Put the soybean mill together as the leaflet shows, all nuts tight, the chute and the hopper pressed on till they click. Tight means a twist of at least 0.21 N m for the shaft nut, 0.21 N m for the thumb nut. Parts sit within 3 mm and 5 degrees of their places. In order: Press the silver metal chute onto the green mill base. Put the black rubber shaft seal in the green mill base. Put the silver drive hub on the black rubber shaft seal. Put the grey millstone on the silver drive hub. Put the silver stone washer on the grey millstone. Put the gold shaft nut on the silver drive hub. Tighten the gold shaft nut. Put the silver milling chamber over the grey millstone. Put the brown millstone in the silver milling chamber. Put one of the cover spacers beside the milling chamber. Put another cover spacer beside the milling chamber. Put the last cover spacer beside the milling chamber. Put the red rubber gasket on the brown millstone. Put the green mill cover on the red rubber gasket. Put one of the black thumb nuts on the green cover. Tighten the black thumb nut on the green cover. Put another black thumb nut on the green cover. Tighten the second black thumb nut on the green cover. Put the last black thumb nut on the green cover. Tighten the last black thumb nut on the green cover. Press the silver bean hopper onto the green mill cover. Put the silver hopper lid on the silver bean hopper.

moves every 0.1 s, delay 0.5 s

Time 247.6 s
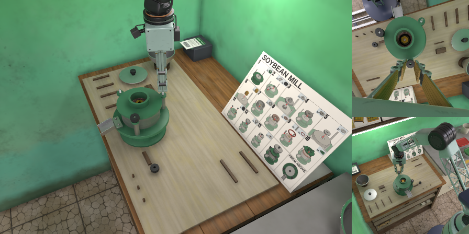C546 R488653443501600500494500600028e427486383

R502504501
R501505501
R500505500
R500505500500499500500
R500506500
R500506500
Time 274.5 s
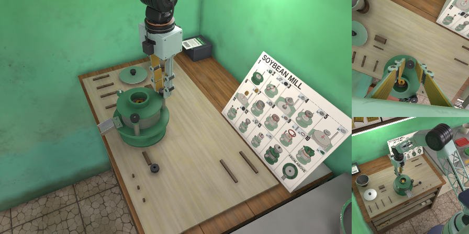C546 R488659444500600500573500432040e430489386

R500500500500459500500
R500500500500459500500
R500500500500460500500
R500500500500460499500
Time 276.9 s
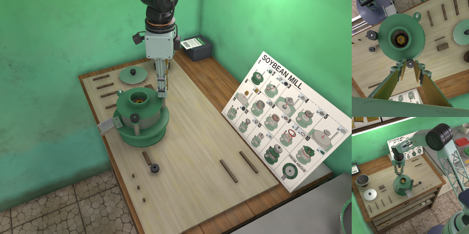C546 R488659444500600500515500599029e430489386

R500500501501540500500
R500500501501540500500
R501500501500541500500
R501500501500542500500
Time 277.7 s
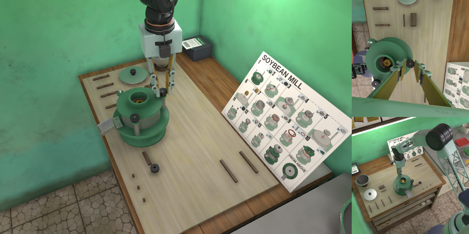C546 R488660443500600500598500521029e430489386

R501500501500542500500
R502500501500542500500
R502500501500541500500
R502500501501541499500
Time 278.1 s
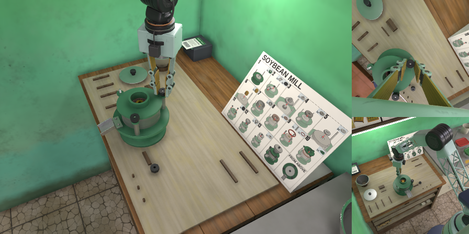C546 R487660443500600500592500461029e430489386

R502500501500541499500
R502500501500541499500
R502500501500541499500
R502500500500540499500
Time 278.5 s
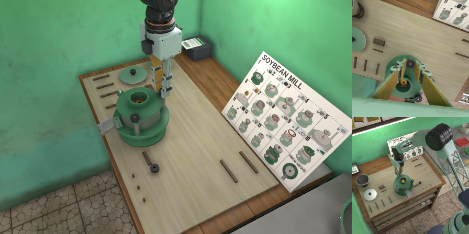C546 R487660444499600500553500415029e430489386

R502500500500540499500
R502500500500541500500
R502500500500542500500
R502500500500542499500
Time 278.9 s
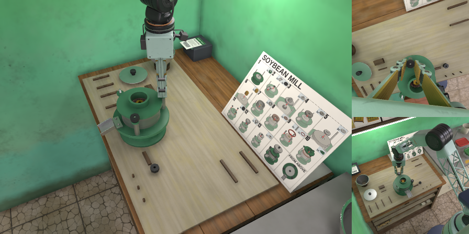C546 R487660444500600500494500400029e430489386

R502500499500542499500
R502500499500541499500
R502500499500541499500
R501500499500541499500
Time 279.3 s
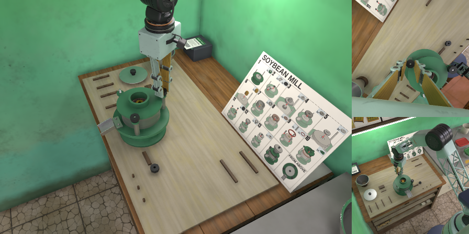C546 R487660444500600500439500421028e430490386

R501500499500540499500
R501500499500540499500
R501500498500542499500
R500500498500539499514
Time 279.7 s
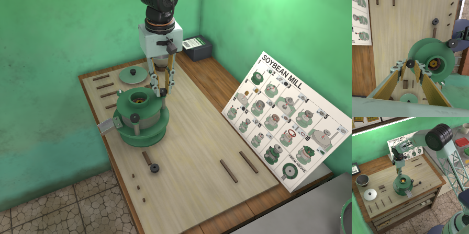C546 R488660444500600500404500471028e431490386

R500500499500524500511
R500500499500509500500
hold
hold
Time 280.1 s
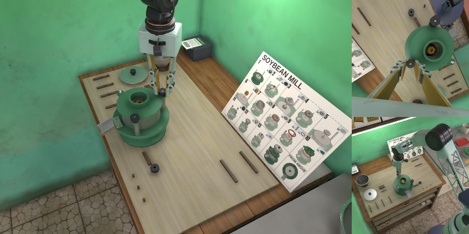C546 R488660444500600500405500530028e431490386

hold
hold
hold
R500500500499497500500
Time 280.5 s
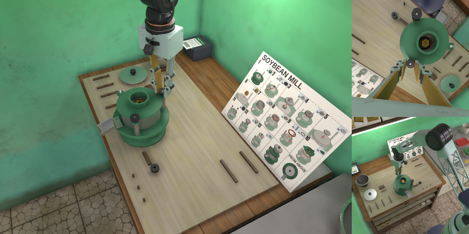C546 R488660444500600501418500558029e430489386

R500500500499483500500
R500501500500468500500
R500500500500460500500
R500500500500458500500
R500500501500458500500
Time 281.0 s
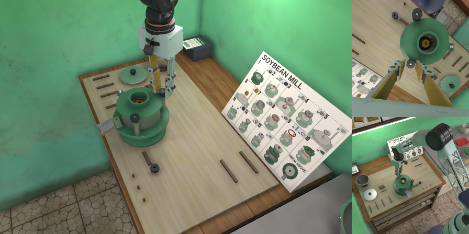C546 R488660444500600501418500557040e430489386

R500500500500459500500
R500500500500459500500
R500500500500459500500
R501500500500459500500
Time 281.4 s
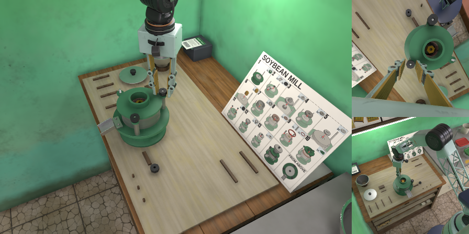C546 R488660444500600500402500521040e430489386

R500500500500460500500
R500500500500459500500
R500500500500458500500
R500500500500458500500
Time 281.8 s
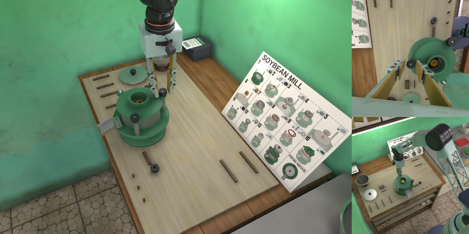C546 R488660444500600500408500461040e430489386

R500500500500459500500
R500499500500459500500
R500500500499459500500
R500500500499458500500
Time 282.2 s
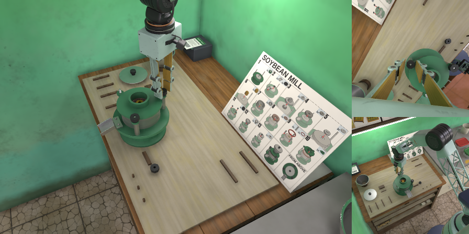C546 R488660444500600500446500416040e430489386

R500500500500458500500
R500500500500459500500
R500500500500459500500
R500501501500459500500
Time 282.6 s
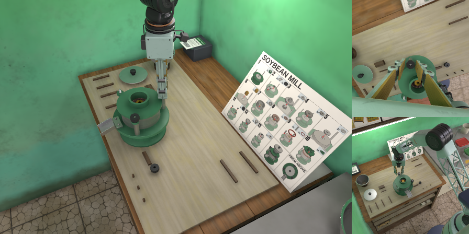C546 R488660444500600500505500400040e430489386

R500500500500460500500
R500499500500460500500
R500500500500459500500
R500500500500458500500
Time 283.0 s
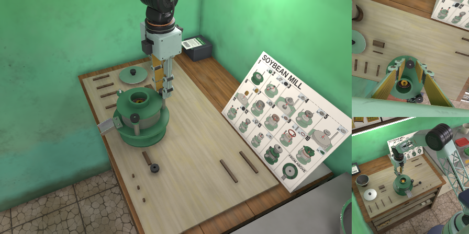C546 R488660444500600500562500421040e430489386

R500500500500458500500
R500500500500459500500
R500500500500459500500
R500500500500460500500
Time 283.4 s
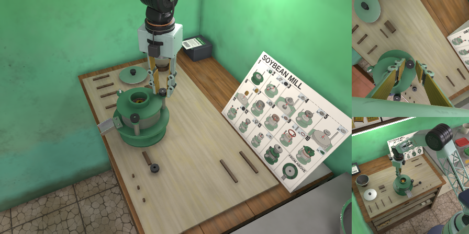C546 R488660444500600500595500470040e430489386

R500499500500460500500
R500499499500459500500
R500500499500459500500
R500501500500460500500
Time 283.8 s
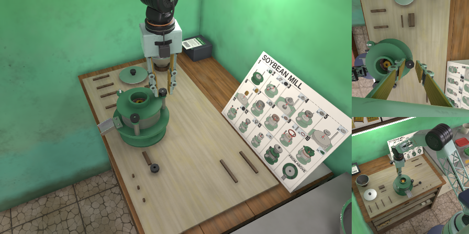C546 R488660444500600500595500531040e431489386

R500501500500460500500
R500500500500460500500
R500500500500462500475
R500500500500475500500
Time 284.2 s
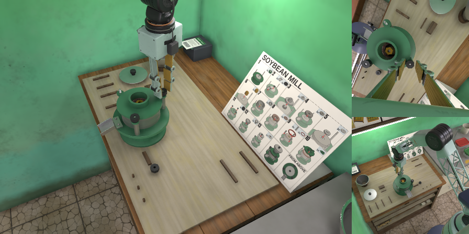C546 R488659444500600500560500580040e430489386

R500500500500490500500
hold
hold
hold
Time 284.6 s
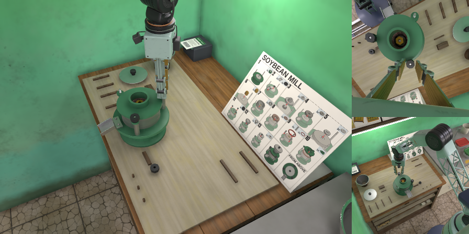C546 R488660444500600500505500600040e431489386

hold
R500500500500517500500
R500500500500534500500
R500500500500541500500
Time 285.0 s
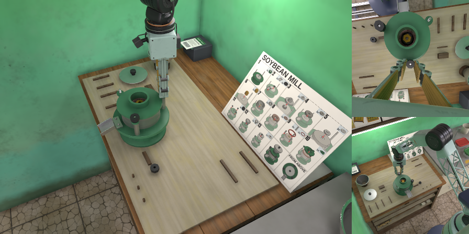C546 R488660444500600500482500598029e431489386

R500500500500540500500
R500500500500541500500
R500500500500541500500
R500500500500540500500
R501500501500540500500
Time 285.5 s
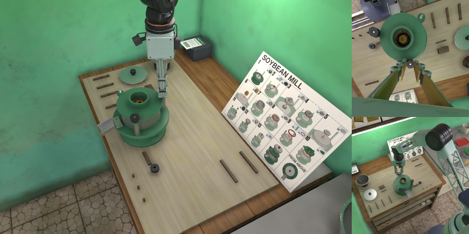C546 R488660444500600500506500600028e431489386

R500500501500541500500
R500500501500541500500
R501500501500541500500
R501500501500541500500
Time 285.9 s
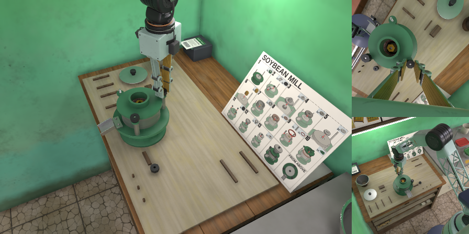C546 R488660444500600500562500579028e431489386

R501500501500541500500
R501500501500541500500
R501500501500541499500
R502500501500542499500
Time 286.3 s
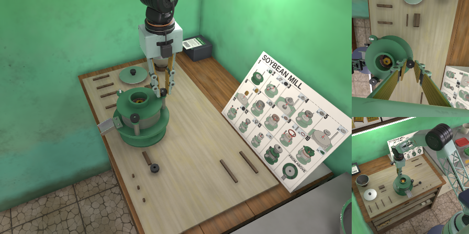C546 R488660444500600500595500530028e431490386

R502500501500541500500
R502500501500541499500
R502500501500541499500
R502500501500541499500
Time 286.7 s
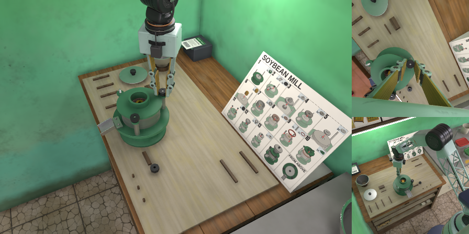C546 R488660444500600500595500470028e431490386

R502500501500540500500
R502500501500540500500
R502500501500541500500
R502500501500541499500
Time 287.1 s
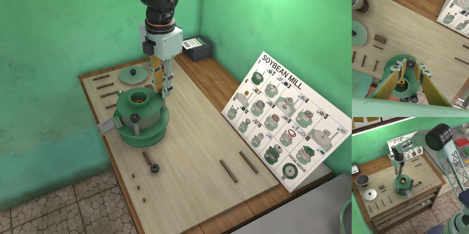C546 R487660444500600500561500421028e431490386

R502500501500541499500
R500500500500500500500
hold
hold
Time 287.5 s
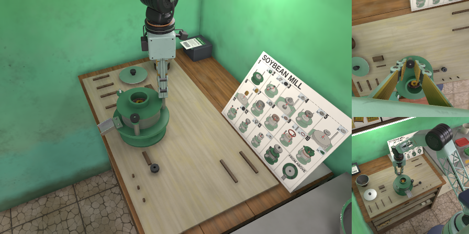C546 R487660444500600500506500400028e431490386

hold
hold
R500500500500500500500
R500500500500504500500
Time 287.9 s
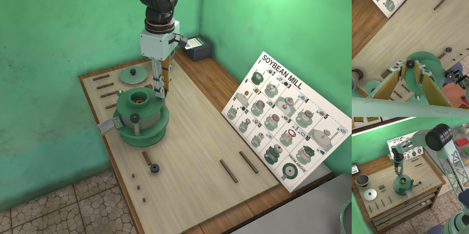C546 R487660444500600500465500406029e431490386

R500500500500509500500
R500500500500509500500
hold
hold
R500500500500501500515
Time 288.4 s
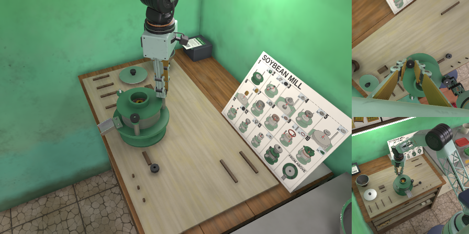C546 R487660444499600500474500403028e431490386

hold
hold
hold
hold
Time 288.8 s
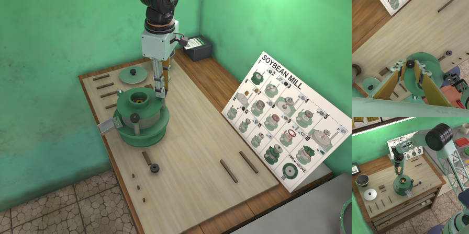C546 R487660444499600500467500406028e431490386

hold
R500487498500499500500
R500476494500495500500
R499476483500482500500
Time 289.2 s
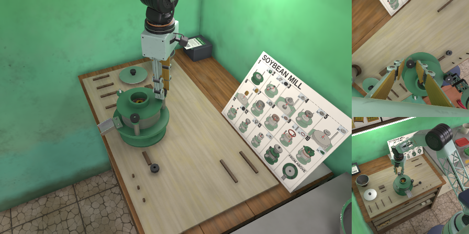C546 R487660444499600500466500406044e431490386

R497488472500468500507
R497496467500462500500
R496497467499462500500
R496499468499462500500
R496501467499463500500
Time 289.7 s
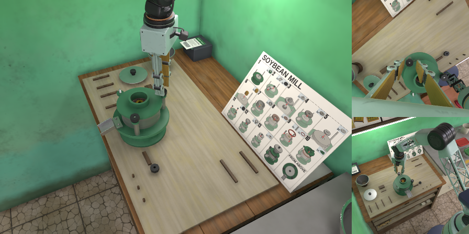C546 R487653442500600500472500404044e429487384

R496500466499463500500
R496500466498462500500
R496500467498462501500
R496501468498463500500
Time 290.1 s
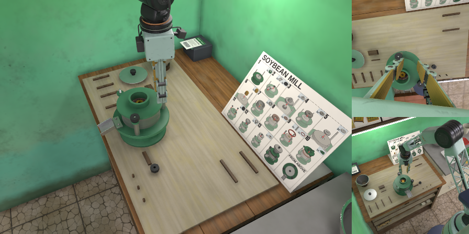C546 R486651429500600501526501403051e427480375

R497508468499463500500
R496517468499463500500
R497529469499464500500
R496540472498467500500
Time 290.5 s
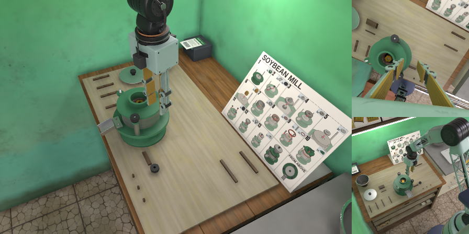C546 R484652414500600501573500432051e426476368

R496549476498471500500
R496552478499474500500
R497546480500477500500
R498538483500481499500
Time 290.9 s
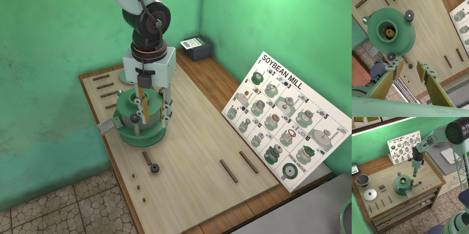C546 R483656401500600501598500480051e427474361

R498527488499486499500
R499519492499491499500
R500511496500495499500
hold
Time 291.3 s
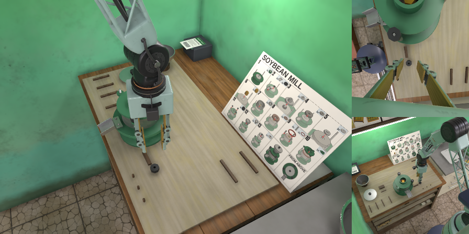C546 R481677391499600500597501522051e439483364

R500500499
hold
hold
R501507500
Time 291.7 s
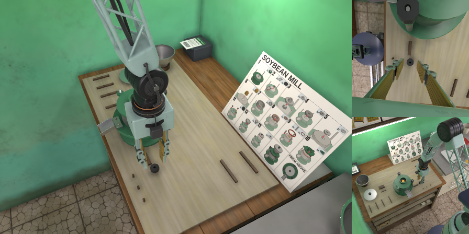C546 R481688386500600500591500540051e448491366

R502517500499499500500
R502522499
R501518499
R500510499
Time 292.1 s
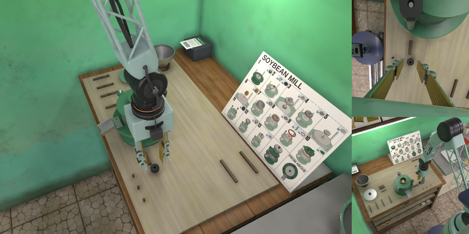C546 R481688386500600500591500541051e449491366

hold
hold
R500500500500500500464
hold
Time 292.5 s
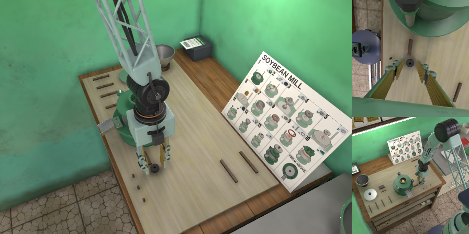C546 R482695385500600499591501542051e453496368

hold
hold
hold
hold
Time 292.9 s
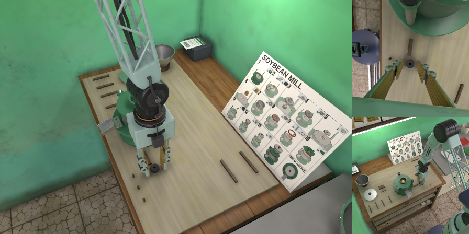C546 R482696385500600499591500542051e455498369

hold
hold
R500485501500499500500
R499470504500496500500
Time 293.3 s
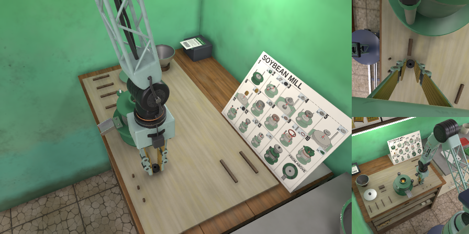C546 R482697385500600499591500542028e455498369

R495457509500492500500
R493455514500488500500
R490453517500485501500
R488452519500484501500
R487452520500484501500
R487453520499482502500
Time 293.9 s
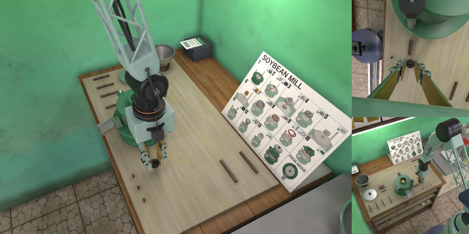C546 R481688386501600500589500545028e451494367

R486457525500478502500
R484465532500473502500
R480478538500469501500
R479490541500466501500
